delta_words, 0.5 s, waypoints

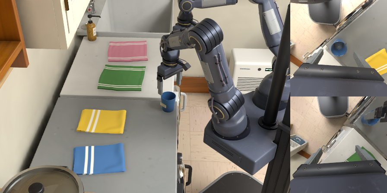R 169 902 1589, 0 100 0, -76 0 -65, 110. L 97 992 1400, 0 100 0, -76 0 -66, 100. Camera 1117, -1 60 80, 100 1 0

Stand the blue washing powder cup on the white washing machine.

R right 0 tipaway 0 L right 1 down 70 near 1
